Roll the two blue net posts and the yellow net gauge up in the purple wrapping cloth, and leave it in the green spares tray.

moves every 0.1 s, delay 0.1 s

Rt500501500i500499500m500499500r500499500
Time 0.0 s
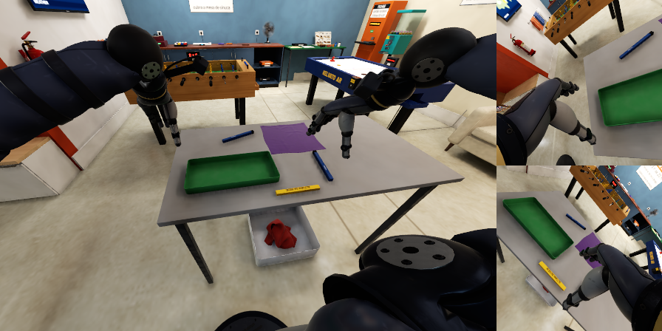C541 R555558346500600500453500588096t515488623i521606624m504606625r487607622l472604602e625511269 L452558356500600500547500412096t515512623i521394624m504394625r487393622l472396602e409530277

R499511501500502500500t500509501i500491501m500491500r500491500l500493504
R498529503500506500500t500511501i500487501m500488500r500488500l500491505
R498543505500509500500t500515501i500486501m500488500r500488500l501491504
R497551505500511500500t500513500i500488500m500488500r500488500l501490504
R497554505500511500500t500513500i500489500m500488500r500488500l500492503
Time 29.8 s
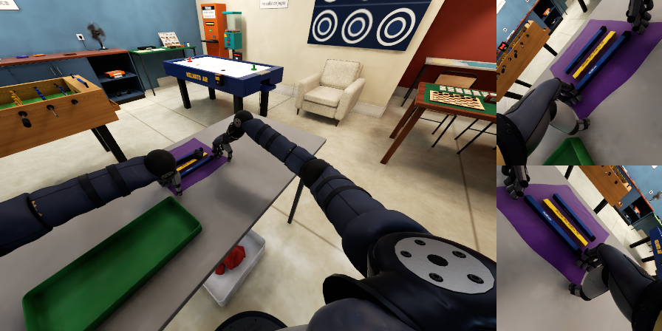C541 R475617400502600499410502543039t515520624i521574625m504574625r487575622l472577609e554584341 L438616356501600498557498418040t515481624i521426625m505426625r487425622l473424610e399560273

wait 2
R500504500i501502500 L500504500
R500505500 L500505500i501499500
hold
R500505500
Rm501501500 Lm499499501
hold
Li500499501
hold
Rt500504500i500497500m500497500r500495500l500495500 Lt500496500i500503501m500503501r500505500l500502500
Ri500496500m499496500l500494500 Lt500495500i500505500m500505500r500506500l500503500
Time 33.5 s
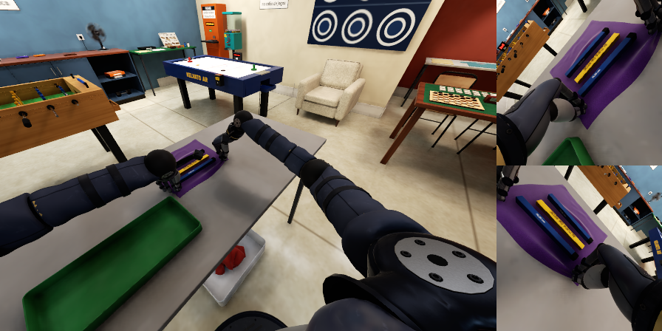C541 R475616401502600499410502543000t515539625i521551626m504548626r487547621l472549609e554584342 L438617356502600498556498417000t515456625i523450626m505453625r487453622l472451609e400560274

hold
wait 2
R502496501 L499494500
R502486501 L499484500
R500486501t501522492 L500484501
R500493499
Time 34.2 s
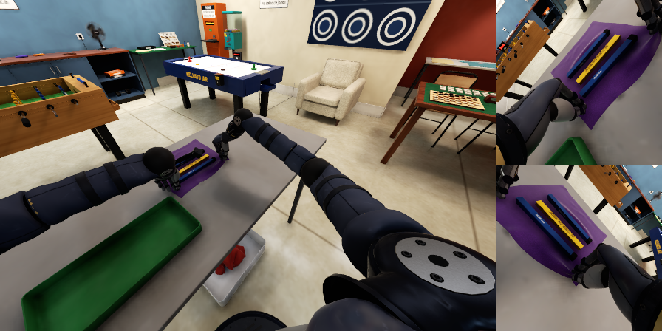C541 R475614400503600499410503543000t516540625i522551626m504548626r487547621l472549609e555583341 L438614355502600498556497417000t515456625i522449626m505453625r487453622l472451609e399558273

R500498499
Lt500501500i499501500m499496500r500496500l500496500
hold
L500500500
Lt500498499i500502499m500499500
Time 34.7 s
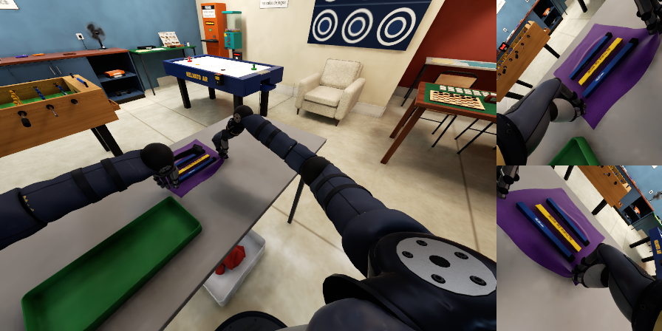C541 R475612400503600499410503543000t516541626i522551626m504548626r487547621l472549609e554582342 L438612355502600498556497418000t515458625i521448626m504451625r487450622l472448609e399557273

Lt501497499
hold
Lt501496499
hold
Lt501497499i500499500
hold
hold
hold
Lt501496499
hold
hold
hold
hold
Li501498500
hold
Lt501497499
hold
hold
hold
Lt501497499
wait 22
L501500499501498500500t500499499i501494501m500498500r500498500l500498500
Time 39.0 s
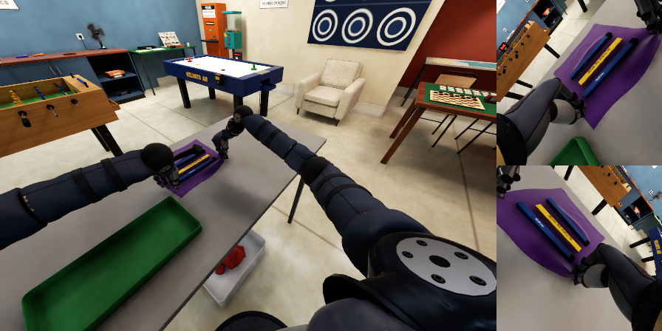C541 R475612400503600499410503543000t516541626i522551626m504548626r487547621l472549609e554582342 L438612355502600498556497418000t514460625i522451625m504450625r487449622l472447609e399557273

L503500499501496501500t500509500i501491501m500490501r500491500l498491501
L504501498500496501500t500519500i502477501m500482501r500479501l499484501
L504500499500496501500t501521500i500480500m500480500r501482500l500482500
L503501499501496501500i499481498m500486499r501490499l501487500
L503501498501496501500m500492499r500493499l501491499
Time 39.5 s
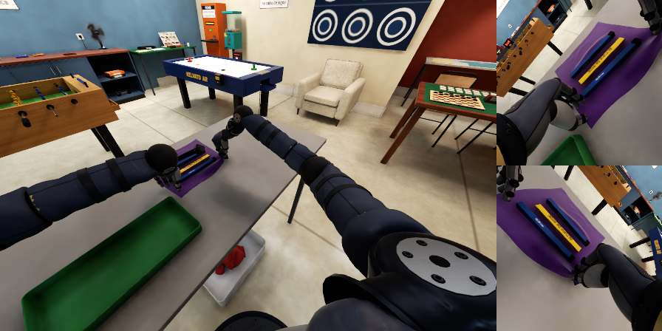C541 R475612400503600499410503543000t516541626i522551626m504548626r487547621l472549609e554582342 L439612355501600498561498421026t514475625i523434627m504434626r487432623l471432610e401557274

Lt500502500i499495500l501495499
hold
Lt501499500i500501500r500499500
hold
hold
L500503500
